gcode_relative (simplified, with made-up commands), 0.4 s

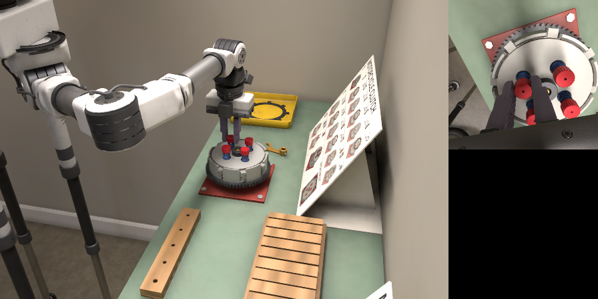R 649 132 115, 0 0 -100, 100 -8 0, 20. Base. Camera 895 -813 685, -23 82 -53, 97 25 -3

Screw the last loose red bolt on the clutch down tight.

G91 G1 X0.3 Y0.1 Z-0.1 A-0.4 B-0.3 C-50.9 S0.0
